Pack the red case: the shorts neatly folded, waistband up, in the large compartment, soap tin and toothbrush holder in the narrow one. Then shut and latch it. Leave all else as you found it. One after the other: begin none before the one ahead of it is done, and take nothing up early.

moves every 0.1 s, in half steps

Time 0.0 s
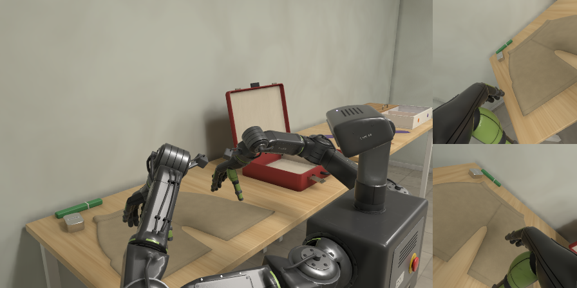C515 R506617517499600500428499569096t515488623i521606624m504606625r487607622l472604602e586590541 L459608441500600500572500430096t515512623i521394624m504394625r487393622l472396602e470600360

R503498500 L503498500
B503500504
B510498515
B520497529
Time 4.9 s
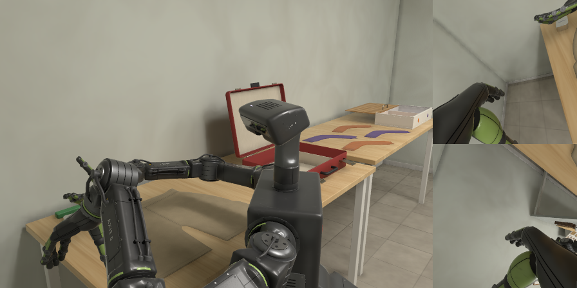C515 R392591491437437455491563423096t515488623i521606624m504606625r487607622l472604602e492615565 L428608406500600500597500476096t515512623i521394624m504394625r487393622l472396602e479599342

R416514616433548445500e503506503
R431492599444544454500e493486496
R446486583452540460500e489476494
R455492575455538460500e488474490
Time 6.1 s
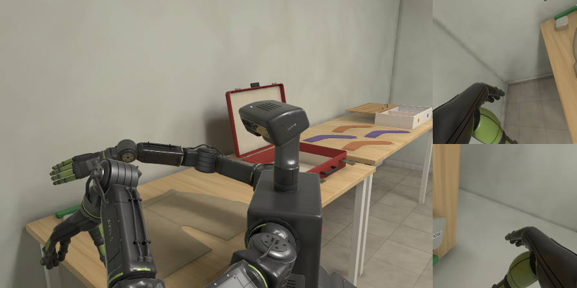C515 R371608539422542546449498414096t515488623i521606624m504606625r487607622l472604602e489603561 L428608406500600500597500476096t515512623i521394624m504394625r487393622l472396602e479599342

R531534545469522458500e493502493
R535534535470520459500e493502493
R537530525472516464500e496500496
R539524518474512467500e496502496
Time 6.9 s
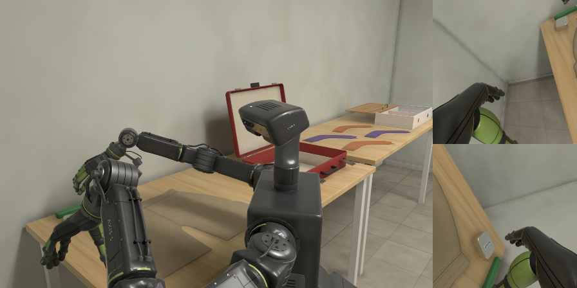C515 R387622547465588531432499427096t515488623i521606624m504606625r487607622l472604602e488604560 L428608406500600500597500476096t515512623i521394624m504394625r487393622l472396602e479599342

R524506499486502483500
R518502502491502487500
R514500501495502491500e497508494
R510500502496500496500e497506497
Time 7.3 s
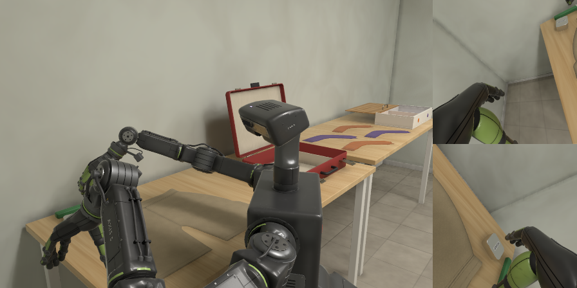C515 R391624547475594525431500428096t515488623i521606624m504606625r487607622l472604602e488604560 L428608406500600500597500476096t515512623i521394624m504394625r487393622l472396602e479599342

hold
hold
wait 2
R503498500
R504496499
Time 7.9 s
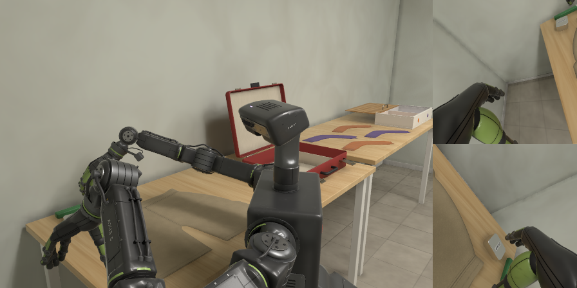C515 R392624547475594523431500428096t515488623i521606624m504606625r487607622l472604602e488604560 L428608406500600500597500476096t515512623i521394624m504394625r487393622l472396602e479599342

R504496502
hold
hold
hold
R503500500t500511501i500489501m500488500r500488500l500491505 L505500512500512500500t500489501i500511501m500512500r500512500l500509504
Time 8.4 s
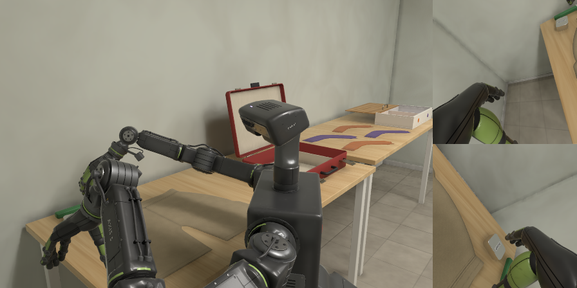C515 R392624547475594523431500428096t515488623i521606624m504606625r487607622l472604602e488604560 L428608406500600500597500476096t515512623i521394624m504394625r487393622l472396602e479599342

R501502501 L509500522500526500500
R501506501t500513501i500487500m500488500r500489500l501491504 L510502526500530500500t500487501i500513500m500512500r500511500
R500506500t500512500i500489500m500488500r500488500l501491503 L512502527500530500500t500488500i500511500m500512500r500512500l501507503
R500506500t500512500i500488500m500488500r500488500l500492502 L512502527500530500500t500488500i500512500m500512500r500512500l501514503
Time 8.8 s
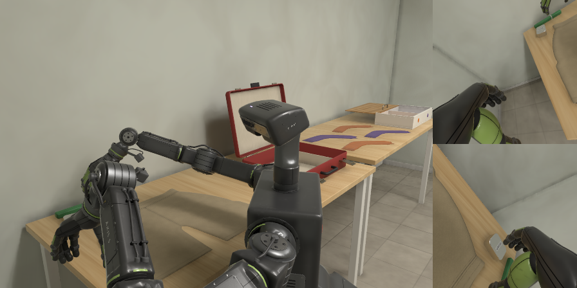C515 R392625547475594523431500428072t515503625i521590625m504591625r488592622l473593608e488605560 L430609411500600500590500456073t515497625i521410625m504409625r488408622l472405607e478600342

R500506500t500512500i500488500m500488500r500488500l500491502 L510502529500530500500t500488500i500512500m500512500r500512500
R501506501t500503500i500498500m500499500r500494500l500493501 L512504530500532500500t500497500i500502500m500501500r500506500l500507501
R500506503t501514499i500493500m500497500r500495500l500493500 L513504532500530500500t501486499i500507500m500503500r500506500l500504500
R499506501t500503500i500497500m500496500r500497500l500496500 L513506532500530500500t500497500i500503500m500504500
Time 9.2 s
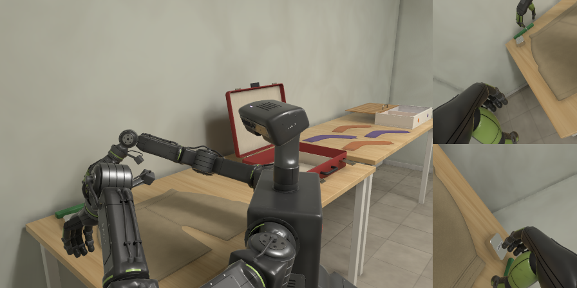C515 R391627547475594523431500428053t515514624i521581625m504583625r488580622l473582609e488606560 L432610418500600499577500436053t515486624i521419626m504417625r488420622l473418609e476601344

R500508500t500503500l500498500 L513506532500530500500t500498500l500502500
R500508500t500506499i500495499 L513506532503530500500t500493499i500505499m500504499
R500508500t500499500i500501500 L513508534501530499500t500501500i500499500m500501500
R500508500i500501500 L513510534500530500500i500499500
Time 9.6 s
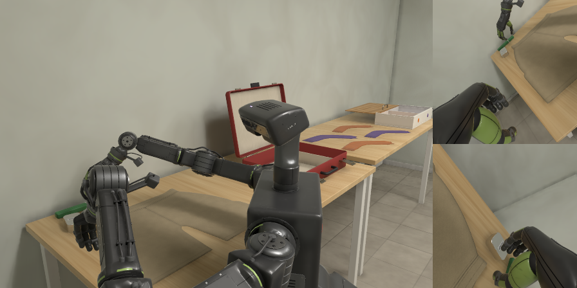C515 R391629547475594523431500428041t516520624i521575625m504578625r488578622l472580609e488607559 L434612424500600500562500422041t516480624i521425625m504423625r488422622l473420609e473602346

R499510501 L514510533500530500500
R499510501 L513510532500530500500
R500508500 L512512533500530500500
R500508500 L512514533500530500500
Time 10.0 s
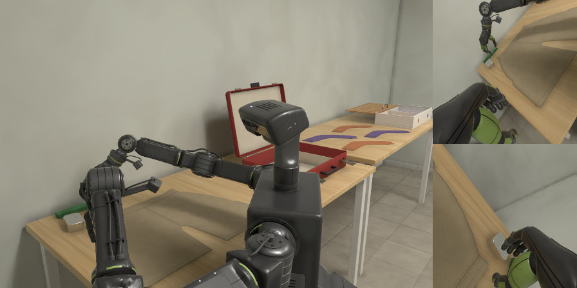C515 R390632547475594523431500428046t515517624i521577625m504578625r488578622l472580609e488608559 L436615431500600500543500410046t515483624i521423625m504422625r488422622l473420609e469603350

R500510500 L513516532500530500500e484506515
R499510501 L513518532501530501500e484504518
R499508501 L513516532501528501500
R500508500 L512520530500530500500
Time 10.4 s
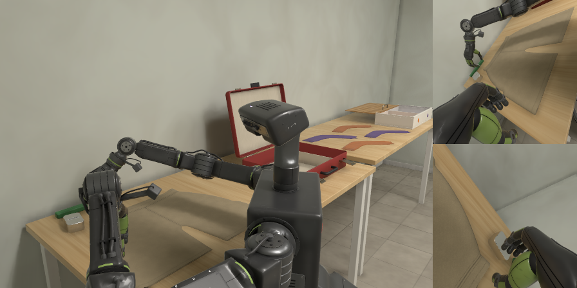C515 R389634547475594523431500428046t515517624i521577625m504578625r488578622l472580609e487609559 L439619439499600500518500402046t515483624i521423625m504422625r488422622l473420609e465605354

R500510500 L510522529501530499500
R499510501 L509522527501530499500
R499508501 L509522524500530500500
R500508500 L509524522500530500500
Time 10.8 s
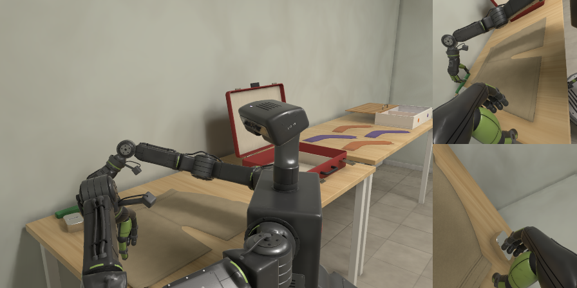C515 R388637547475594523431500428046t515517624i521577625m504578625r488578622l472580609e487610558 L441625445500600500495500400046t515483624i521423625m504422625r488422622l473420609e461608359

R500508500 L509526522500530500500
R500508500 L508526520500530500500
R500508500 L506526519500530500500
R500508500 L506526516500530500500
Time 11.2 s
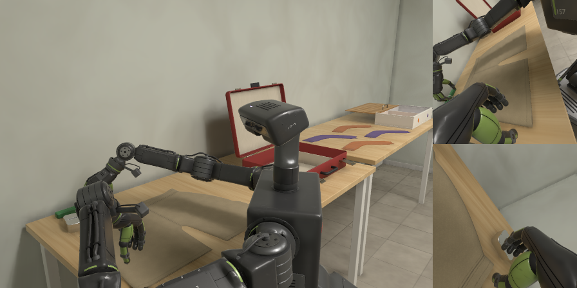C515 R388639547475594523431500428046t515517624i521577625m504578625r488578622l472580609e487611558 L442631450500600500471500404046t515483624i521423625m504422625r488422622l473420609e457612365

R500506500 L507528513500528500500e488512522
R500506500 L505528512500528500500e489510521
R500506500 L504526510500530500500
R500506500 L503526509500530500500
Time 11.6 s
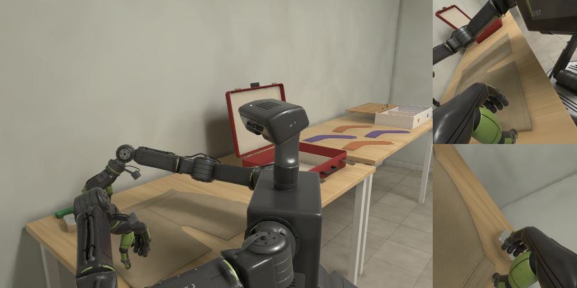C515 R387641547475594523431500428046t515517624i521577625m504578625r488578622l472580609e487612558 L443638453500600500451500413046t515483624i521423625m504422625r488422622l473420609e454615370

R501504501 L503524506501530501500
R503502500 L504522504501530501500
R501502499 L504520504500528500500
L501512501500516500500
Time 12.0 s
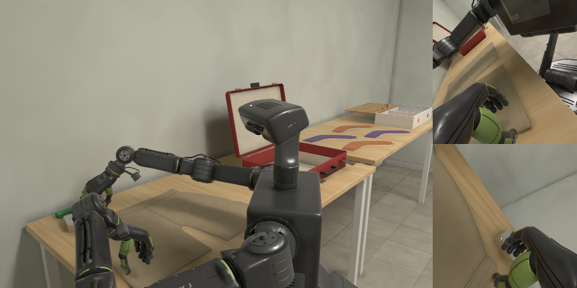C515 R387642547475594523431500428046t515517624i521577625m504578625r488578622l472580609e487613558 L443643454500600500434500425046t515483624i521423625m504422625r488422622l473420609e452618375

L500502500500506500500
R503498500
hold
L503498500
hold
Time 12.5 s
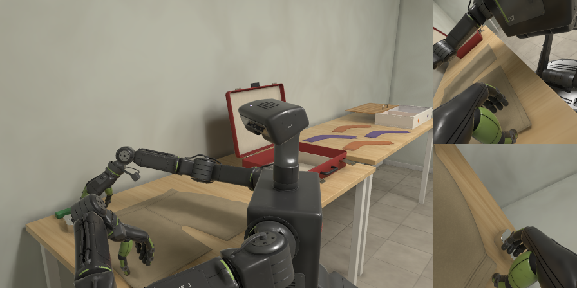C515 R387643547475594523431500428046t515517624i521577625m504578625r488578622l472580609e487613558 L443644454500600500430500428046t515483624i521423625m504422625r488422622l473420609e452618375

R501502501 L501502499
R503508503 L500508500
R503514503 L500514500
R501516504 L500516500
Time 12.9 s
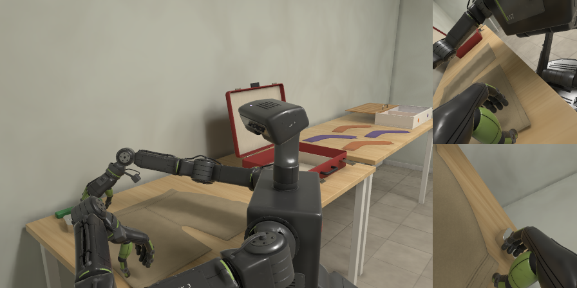C515 R387644548475594523431500428046t515517624i521577625m504578625r488578622l472580609e487614558 L443645454500600500430500428046t515483624i521423625m504422625r488422622l473420609e452619375

R501518504 L501518499
R501520504 L501520499
R501520504 L501520499
R501520501 L500518500
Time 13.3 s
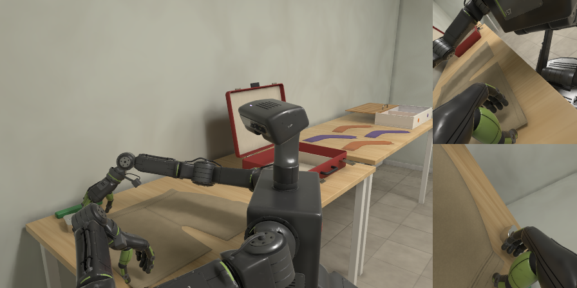C515 R387650549476594523431500428046t515517624i521577625m504578625r488578622l472580609e487616558 L443650454500600500430500428046t515483624i521423625m504422625r488422622l473420609e453622375

R503520500 L500518500
R503520500 L500518500
R503520500 L501518499
R503516500 L501516499
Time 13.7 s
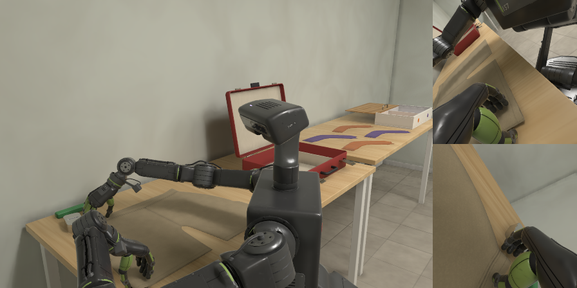C515 R387654549475594523431500428045t515517624i521577625m504578625r488578622l472580609e487619558 L442655454500600500430500428046t515483624i521423625m504422625r488422622l473420609e453624374

R503514500 L503510500e500498497
L501504501
hold
Ri501502501 L500500500
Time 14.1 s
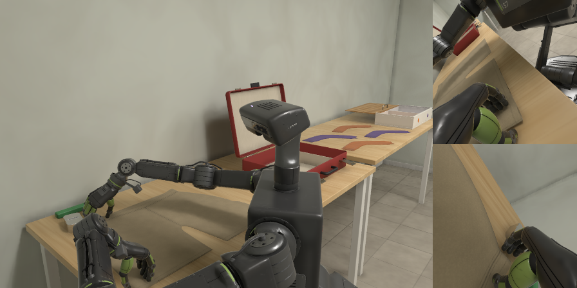C515 R387654549474594523431499428046t515516624i520576625m504578625r488578622l472580609e487620558 L443656454500600500430500428046t515483624i521423625m504423625r488422622l473420609e453624374

R503512503
Rt501505500i501496501m500495500r500495500l500496500 L501500501t500495500i500504500m500505500r500505500l500505500
R504512504 L503500503
R505512506i501495500m500495500r500495500l500496500 L503500503i500505500m500505500r500505500
R507514507t500505500i501493500m500495500r500495500l500496500 L503500503t500496500i500504500m500505500r500505500l500505500
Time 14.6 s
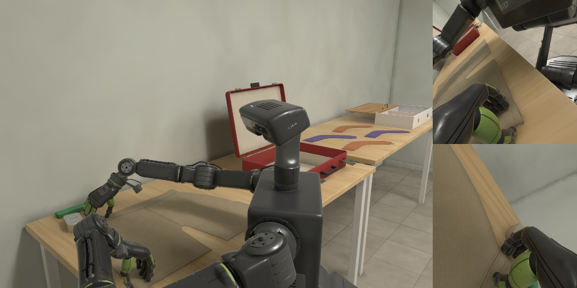C515 R387654549474594523431498428040t515518624i521576626m504572625r488573622l472576609e488620558 L443656454500600500430500428037t515479624i521427625m504427625r488428622l473425609e453624374

R508512509m500495500r500495500l500496500 L504500504t500496500i500504500m500505500r500505500l500505500
R508512509t500505500m500495500r500495500l500496500 L506500503t500496500i500504500m500505500r500505500l500505500
R508514509t500505500i500491499m500495500r500494500l500495500 L504500502t499496500i500504500m500505500r500505500l500505500
R508514509t500505500i500491499m500495500r500494500l500495500 L503502503t499496500i500504500m500505500r500505500l500505500
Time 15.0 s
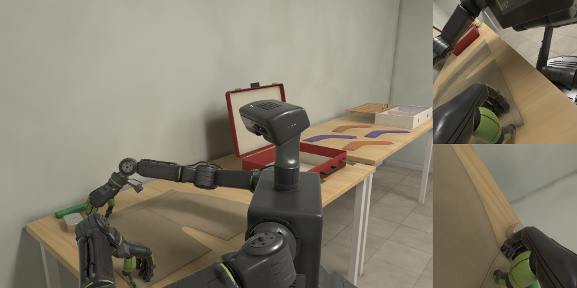C515 R387654550474594522431498428033t515522625i521574626m504567626r488567622l472571609e488620559 L444656455500600500430500428029t515475624i521431625m504431625r488433622l473431609e453624374

R508512509t500505500i500491499m500494500r500494500l500495500 L504502504t500496500i500504500m500505500r500505500l500505500
R507512507t500506500i501492500m500494500r500494500l500494500 Lt500495500i500504500m500505500r500505500l500505500
R507512507t500506500i501493500m500495500r500494500l500494500 L504502502t500495500i500504500m500505500r500505500l500505500
R508512509t500506499i501492499m500494499r500494500l500494500 L506502503t500495500i500505500m500505500r500505500l500505500
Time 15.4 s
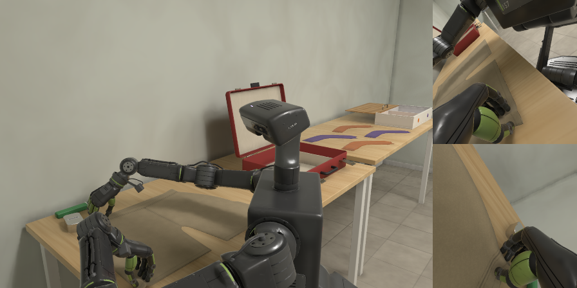C515 R388654550474594523431498428020t515528625i521569627m504560626r488558622l472563610e489620560 L444656456500600501430501428018t515469625i521437625m504437625r488440622l472438609e453624375

Rt500506500i500489499m500494500r500494500l500494500 L506502503t500495500i500505500m500506500r500505500l500505500
R508512509t500506500m500495500r500494500l500494500 L504502502t500495500i500505500m500506500r500505500l500505500
R510512510i500491499m500495500r500494500l501494500 L504502502t500494500i500505500m500506500r500506500l500505500
R510512510t500507500i500490499m500494500r500494500l501494500 L504502504t500494500i500505500m500506500r500506500l500505500
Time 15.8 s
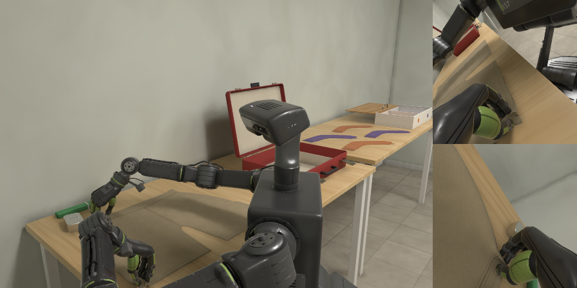C515 R389654551474594523431498428010t515534625i521563627m504554626r488552622l472556610e490620561 L445656456500600501430500428008t515465625i521442625m504442626r488446622l472443609e453624375

Rt500507500i500490499m500494500r500495499l500494500 Lt500493500i500505500m500506500r500506500l500506500
Rt500507499i500490498m500494499l500494500 Lt500493499i500505500m500506499r500505499l500506500
Rt501509499i500488498m500495499 Lt500491499i500506500m500507499r500504499
Rt501505499i500489498 Lt500495499i500507499m500507499
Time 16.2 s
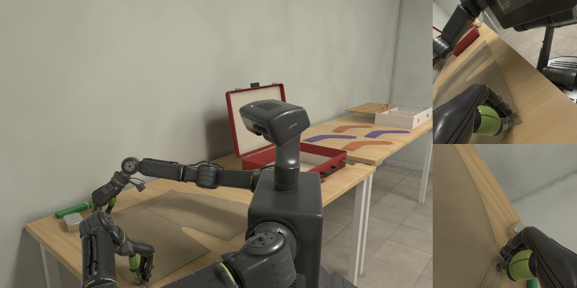C515 R389654551474594523431498428002t514536626i521556627m504551627r488547621l472549610e490620561 L445656457500600501430500428001t515463626i521446627m504447626r487452622l472451609e453624376

Rm500497499 Li500502499m500507499
R504512504t501514496i500491497m501494497 Lt501481494i499511496m501505497
Rt503528490i499486495m501490495 Lt503467487i498517493m501508495
Rt505540482i498480491m501487493 Lt505456479i498521490m502511494
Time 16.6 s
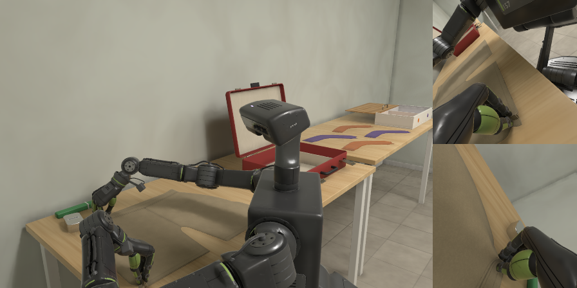C515 R389654552474594523431499428000t514536626i522552626m504551627r488547621l472549610e490620561 L445656457500600500430500428000t513463626i518449626m504449626r487453621l472451609e453624376

Rt506542479i497479490m501486492 L501506499m501511494
hold
hold
hold
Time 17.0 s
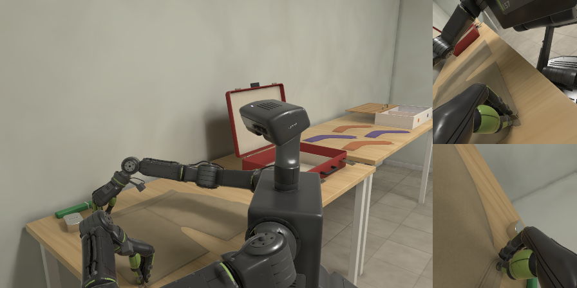C515 R389654552474594523431499428000t515538626i522553626m507552628r488547621l472549610e490620561 L445656457500600500430500428000t515461626i521447626m502450626r487453621l472451609e453624376

hold
R507504504 L506492503
R508498506 L510480507
R507492507 L510468507
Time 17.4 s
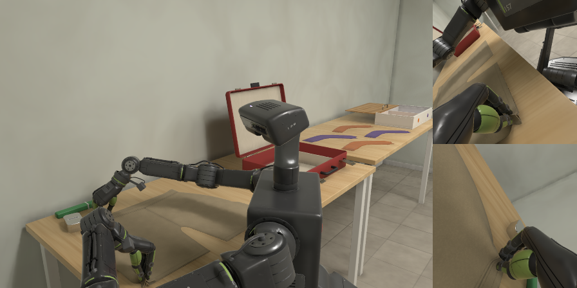C515 R390654552475594523431500428000t515538626i522553626m507552628r488547621l472549610e490620562 L446653458500600500430500428000t515460626i522447627m502450626r487453621l472451609e452623376

R505488506 L507462504
R504484502 L506458503
R504480499t503534485i497482492m498486493 L506452503
R504478502t502526490i498487495m498489495 L507446504
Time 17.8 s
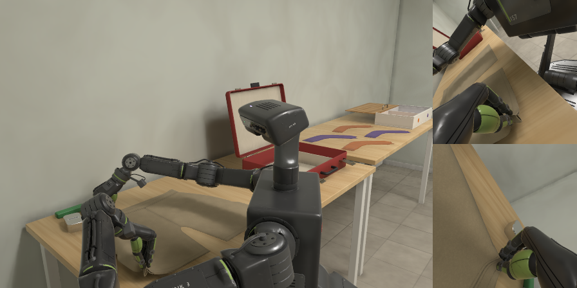C515 R391651553475594523431500428000t515538626i522553626m505552628r488547621l472549610e491619562 L447644459500600500430500428000t515460626i522447627m502450626r487453621l472451609e451619378

R504476502t502522492i498489496 L508444506
R504476502 L511444509
R506478500 L512446510499500501500e492468515
R506480500i498488495m500490495 L514450512e492466518
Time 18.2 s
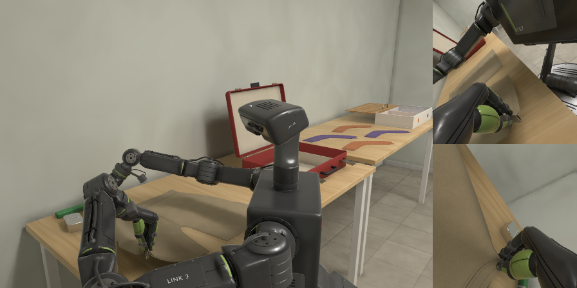C515 R391646553475594523431500428000t515538626i522553627m505552628r488547621l472549610e491617563 L449632461500600500430500428000t515460626i522447627m502450626r487453621l472451609e449613381

R504482502 L515456510
R503488500 L511472506
hold
hold
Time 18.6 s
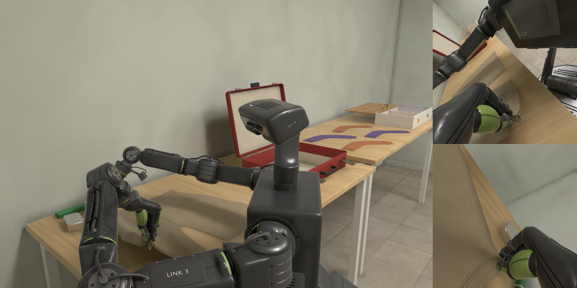C515 R392644554475594523431500428000t515538626i521554626m504552628r488547621l472549610e491616563 L450627463500600500430500428000t515460626i522447627m502450626r487453621l472451609e448610383

R501498499
hold
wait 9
R503490500 L507478504
R504482502 L515460513
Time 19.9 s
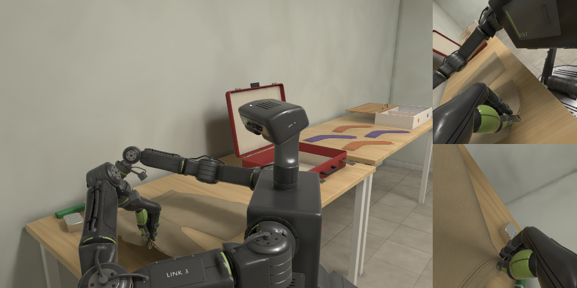C515 R392644554475594523431500428000t515538626i521554626m504552628r488547621l472549610e491615563 L451626463500600500430500428000t515460626i522447627m502450626r487453621l472451609e448609384

R507478504 L521450519
R508478503 L523446522
R508478503 L527444526
R510476505 L532444528
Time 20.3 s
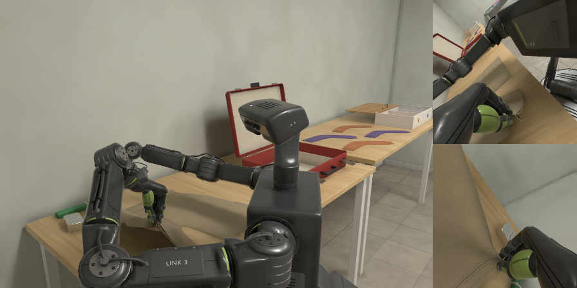C515 R393640555475594523431500428000t515538626i521553626m504552628r488547621l472549610e491614564 L455614469500600500430500428000t515460626i522447627m502450626r487453621l472451609e447602390

R510474507e504482507 L534446531e500456533
R510474507 L536448532e501458537
R511476506 L537450534
R511476506 L537454537
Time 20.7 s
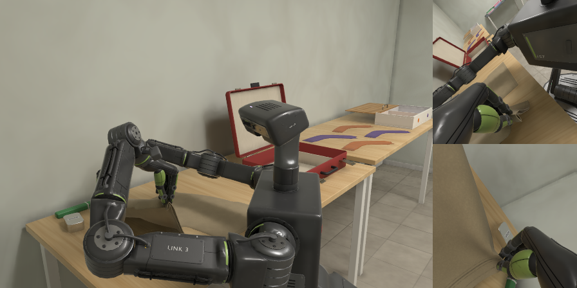C515 R395635556475594523431500428000t515538626i521553626m504552628r488547621l472549610e493610566 L462604475500600500430500428000t515460626i522447627m502450626r487453621l472451609e447594399

R510478507 L537460537
R510478507 L538464535
R511482506 L536468532
R510486505 L530474527
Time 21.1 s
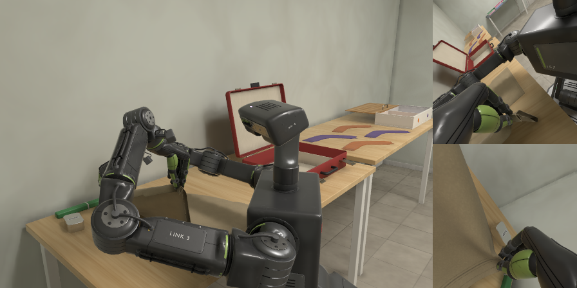C515 R397631558475594523431500428000t515538626i521553626m504552628r488547621l472549610e494609567 L470595485500600500430500428000t515460626i522447627m502450626r487453621l472451609e448587408

R506490503 L519484515
hold
L502498496500498500500
hold
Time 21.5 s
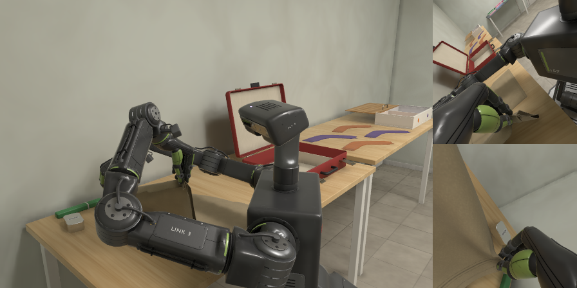C515 R397630559475594523431500428000t515538626i521553626m504552628r488547621l472549610e494608567 L473594487500600500431500428000t515460626i522447627m502450626r487453621l472451609e449586410

hold
hold
hold
R502498496
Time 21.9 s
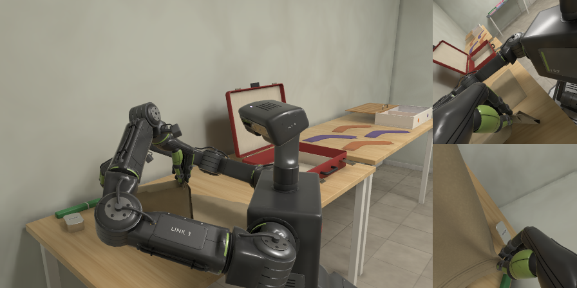C515 R397630559475594523431500428000t515538626i521553626m504552628r488547621l472549610e494608567 L473594487500600500431500428000t515460626i522447627m502450626r487453621l472451609e449586410

hold
hold
hold
hold
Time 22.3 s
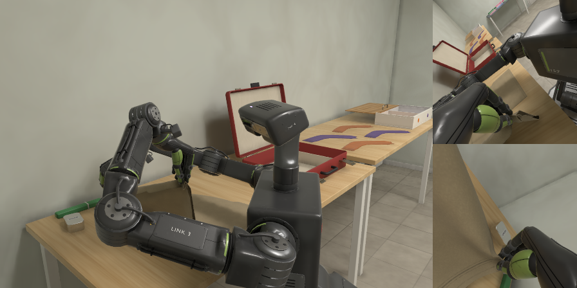C515 R397630559475594523431500428000t515538626i521553626m504552628r488547621l472549610e494608567 L473594487500600500431500428000t515460626i522447627m502450626r487453621l472451609e449586410

hold
R500496497
hold
hold
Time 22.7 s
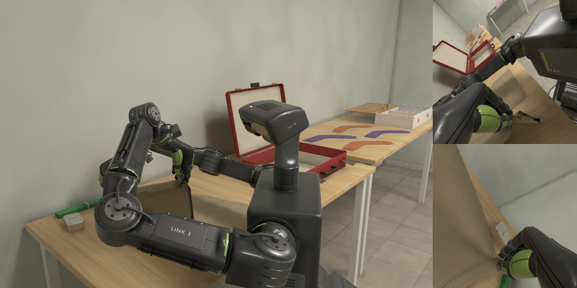C515 R397630559475594523431500428000t515538626i521553626m504552628r488547621l472549610e494608567 L473594487500600500431500428000t515460626i522447627m502450626r487453621l472451609e449586410

hold
hold
B498497500
B493488500
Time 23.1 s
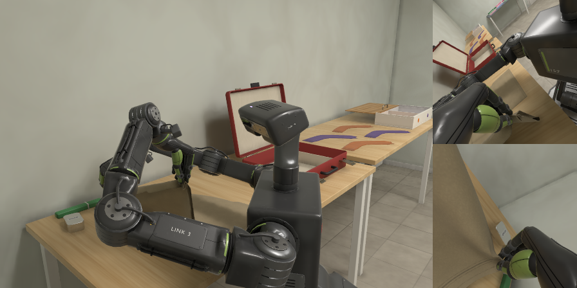C515 R397630559475594523431500428000t515538626i521553626m504552628r488547621l472549610e494608567 L473594487500600500431500428000t515460626i522447627m502450626r487453621l472451609e449586410

B487477500
B481466500
B475458500
B471451500
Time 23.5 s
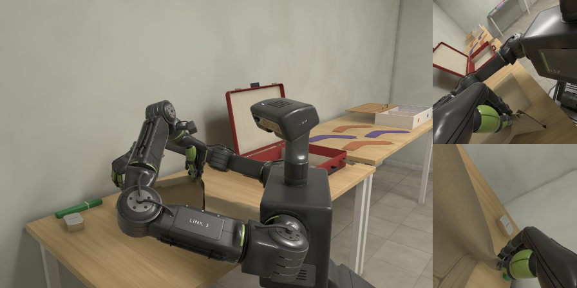C515 R408630570475594523431500428000t515538626i521553626m504552628r488547621l472549610e506608579 L484594498500600500431500428000t515460626i522447627m502450626r487453621l472451609e460585422

B470448500
B470447500
B471450499
B473454499
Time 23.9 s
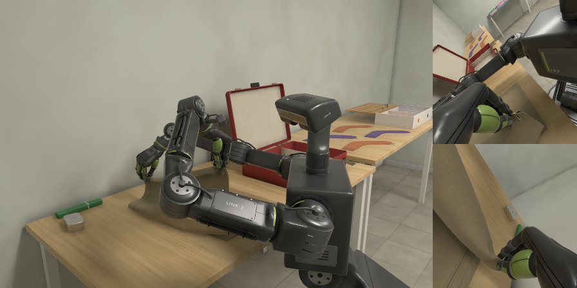C515 R427630590475594523431500428000t515538626i521553626m504552628r488547621l472549610e524608598 L503594518500600500431500428000t515460626i522447627m502450626r487453621l472451609e479586441

B478461500
B483470500
B489480500
B495491500
